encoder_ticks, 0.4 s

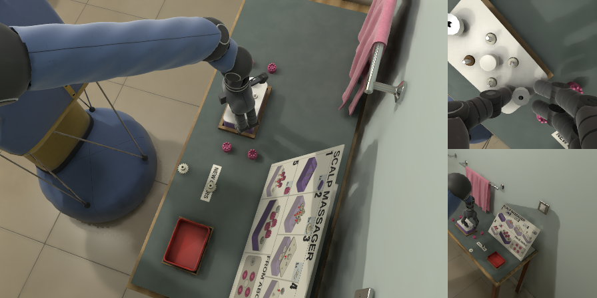R joints 134 -7 -130 99 -38 36 -126, 683 204 88, 0 1 -100, 81 -59 0, 28, tips 0 -26 176, 15 24 178, -15 24 178. Torso joints 480. Camera 942 -239 1114, -23 30 -93, 87 48 -5
3576,1968,570,3178,1620,2459,615,28,0,-26,176,15,24,178,-15,24,178,480

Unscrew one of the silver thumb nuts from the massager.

3515,2002,654,3165,1480,2424,1113,28,0,-25,176,15,24,178,-15,25,178,480
